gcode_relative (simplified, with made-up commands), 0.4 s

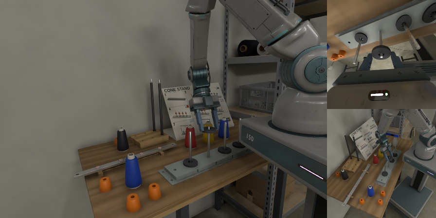R 239 -218 150, -3 43 -90, -100 -6 0, 55. Base. Camera 534 409 392, -18 -96 -23, -98 20 -5

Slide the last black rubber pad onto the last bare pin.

G91 G1 X0.1 Y-0.2 Z-70.6 A0.0 B0.0 C0.0 S44.6
